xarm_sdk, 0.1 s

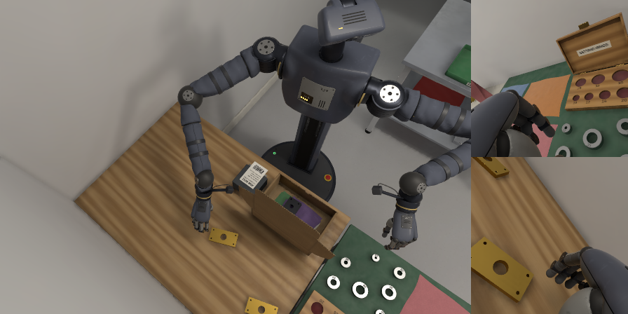R 643 -193 92, -1 0 -100, 95 30 -1, 73, tips 15 3 124, 21 91 126, 4 90 125, -12 91 121, -27 91 108. L 458 421 303, 19 0 -98, -89 -41 -18, 13, tips 15 -27 124, 15 -67 126, 6 -43 74, -10 -40 66, -22 -39 59. Base. Camera 866 133 1386, -37 -25 -89, -49 87 -5
right.set_servo_cartesian([643.5, -192.9, 91.7, -179.7, -0.4, 107.5])
right.set_gripper_position(644)
right.move_thumb(15.1, 2.8, 124.5)
right.move_index(21.2, 90.5, 125.6)
right.move_middle(3.9, 90.4, 125.4)
right.move_ring(-12.3, 90.6, 121.5)
right.move_little(-27.3, 91.3, 108.5)
left.set_servo_cartesian([458.3, 420.6, 302.6, -169.9, -4.9, -66.1])
left.set_gripper_position(115)
left.move_thumb(15.1, -27.1, 124.4)
left.move_index(15.5, -67.0, 125.8)
left.move_middle(6.1, -43.3, 74.3)
left.move_ring(-9.6, -40.0, 66.3)
left.move_little(-21.7, -39.1, 59.2)
base.move(0.0, 0.0, 0.0)

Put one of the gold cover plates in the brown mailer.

right.set_servo_cartesian([657.4, -163.8, 80.5, -180.1, -0.1, 105.5])
right.set_gripper_position(643)
right.move_thumb(15.2, 3.0, 124.5)
right.move_index(21.2, 90.7, 125.6)
right.move_middle(3.9, 90.6, 125.4)
right.move_ring(-12.3, 90.7, 121.5)
right.move_little(-27.6, 92.9, 108.3)
left.set_servo_cartesian([458.3, 420.7, 302.3, -169.9, -4.9, -66.1])
left.move_thumb(14.9, -27.1, 124.7)
left.move_index(14.7, -66.1, 125.8)
left.move_middle(6.1, -43.4, 74.2)
left.move_ring(-9.6, -39.9, 66.2)
left.move_little(-21.5, -39.1, 59.2)
base.move(0.1, 0.0, 0.0)
